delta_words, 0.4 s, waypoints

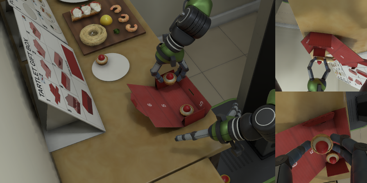R 45 930 792, -1 100 1, 98 1 22, 39, tips 0 -28 145, 12 27 147, -12 28 147. L 147 924 602, -30 70 65, -89 4 -45, 126, tips 0 103 127, 12 -102 129, -12 -101 129. Base. Camera 1014, -5 78 62, 100 7 0

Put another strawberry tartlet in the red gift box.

R right 30 down 20 near 46 ccw 8 tipright 1 close 14t500505499i500496499m500496499 L right 0t500500500i500500500m500499499 B500500500
